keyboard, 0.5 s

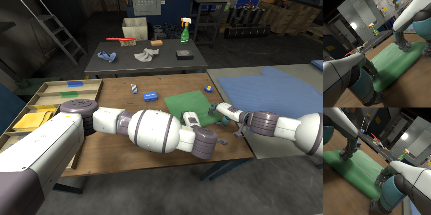R 306 577 396, -7 96 26, -41 -26 87, 46, tips 21 25 153, 30 91 154, 6 91 155. L 135 577 341, -7 96 26, 8 26 -96, 46, tips 21 -24 153, 30 -91 155, 6 -91 155. Base. Head -6 50. Camera 1407, 0 77 64, 100 0 0

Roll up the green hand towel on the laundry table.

R> a2 f2 w2 i2 j1 x15 thumb 0 5 0 index 0 -6 0 middle 0 -8 0 L> a2 f1 w4 i1 x17 thumb 0 -5 0 index 0 8 0 middle 0 8 0
